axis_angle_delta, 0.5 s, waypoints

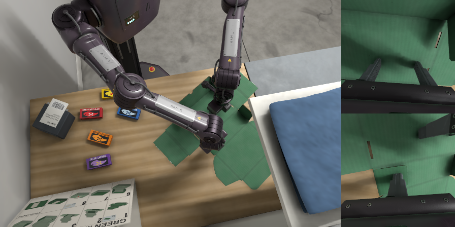R 649 -72 23, 1 32 -95, 4 95 32, 0. L 566 40 15, 7 0 -100, 3 100 0, 75. Base. Camera 679 -381 1054, -23 24 -94, 71 71 1

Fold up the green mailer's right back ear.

right position: -3.7 -2.0 4.4; rotation: -0.62 -0.75 -0.21 8.6
left position: 0.0 0.0 -1.0; rotation: -0.95 -0.31 -0.04 1.0
base: 0.0 0.0 0.0
